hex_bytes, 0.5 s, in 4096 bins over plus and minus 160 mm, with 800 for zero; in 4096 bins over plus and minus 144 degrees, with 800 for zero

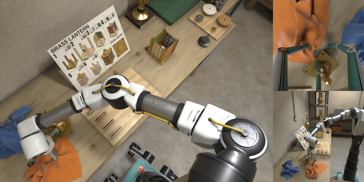R -348 1007 99, -16 98 12, -55 -19 81, 84, tips 0 -47 199, 40 24 200, -45 26 199. Base. Camera 1808, 8 93 37, 100 -9 0

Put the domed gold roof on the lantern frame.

7FF85081B8078097FF5F080079F7F68468348007C58257FB800800800
